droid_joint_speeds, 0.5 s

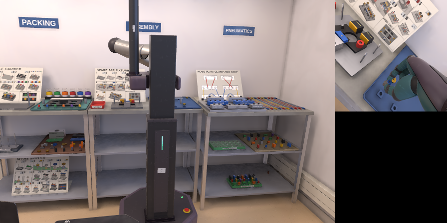R joints -50 82 -62 138 144 79 -116, 399 -3 109, 2 1 -100, 96 27 2, 1, tips 16 35 124, 17 58 125, 6 45 62, -10 43 56, -22 41 51. Torso joints 837. Base. Camera -1489 186 472, 96 -15 -25, -15 -99 3

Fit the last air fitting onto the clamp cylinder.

[-0.82, -0.31, 0.21, -0.13, 0.26, -0.91, 0.39, 1.00, 0.000, 0.000, 0.000, 0.000, 0.000, 0.000, 0.000, 0.000, 0.000, 0.000, 0.000, 0.000, 0.000, 0.000, 0.000, 0.000, 0.000, 0.000, 0.000]
